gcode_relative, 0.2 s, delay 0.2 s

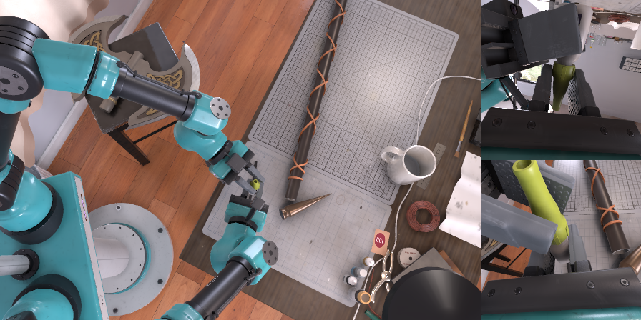R 662 -5 132, 51 78 -36, 84 -55 0, 20. L 661 -2 187, 52 -77 -37, 83 56 0, 24. Camera 580 -145 1081, 7 22 -97, 96 -28 0

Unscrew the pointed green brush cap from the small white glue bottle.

T1 G91 G1 X-1.0 Y-0.1 Z-0.3 A0.1 B0.0 C-0.7 S0.0
T2 G91 G1 X-0.1 Y-0.1 Z0.0 A0.0 B0.0 C0.8 S0.0
